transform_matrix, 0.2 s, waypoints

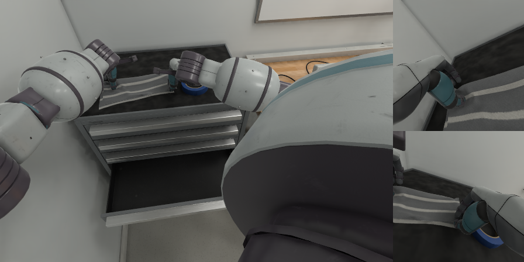R 600 -558 981, 34 3 -94, 60 -78 19, 7, tips 22 47 152, 30 74 154, 6 75 154. L 824 -426 988, 22 -7 -97, -91 35 -23, 42, tips 21 -27 153, 30 -89 155, 6 -89 154. Camera 106 -61 1518, 38 -52 -77, -80 -60 0
right matrix: 0.728 0.595 0.341 0.600 0.625 -0.780 0.026 -0.558 0.281 0.194 -0.940 0.981; gripper: 0.007; thumb: 0.022 0.047 0.152; index: 0.030 0.074 0.154; middle: 0.006 0.075 0.154
left matrix: -0.359 -0.908 0.219 0.824 -0.933 0.352 -0.069 -0.426 -0.014 -0.229 -0.973 0.988; gripper: 0.042; thumb: 0.021 -0.027 0.153; index: 0.030 -0.089 0.155; middle: 0.006 -0.089 0.154

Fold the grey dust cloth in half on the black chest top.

right matrix: 0.745 0.571 0.344 0.600 0.605 -0.796 0.011 -0.558 0.280 0.200 -0.939 0.981; gripper: 0.000; thumb: 0.023 0.061 0.147; index: 0.030 0.064 0.151; middle: 0.006 0.069 0.152
left matrix: -0.358 -0.906 0.224 0.825 -0.933 0.352 -0.069 -0.425 -0.016 -0.234 -0.972 0.983; gripper: 0.045; thumb: 0.022 -0.025 0.154
